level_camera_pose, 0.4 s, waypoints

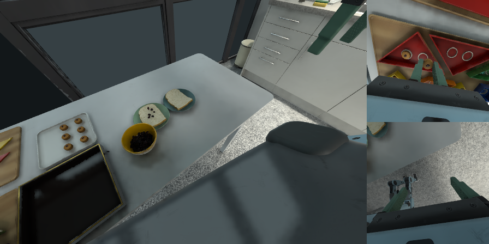R 318 109 288, 0 100 0, 89 0 45, 110. L -737 369 -204, 0 100 0, 80 0 60, 24. Base. Camera 441, 0 81 58, 100 0 0
R579527322500600500589500545110 L316592199500600500580500560024 B500500500

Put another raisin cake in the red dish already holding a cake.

L314596195500600500580500560022
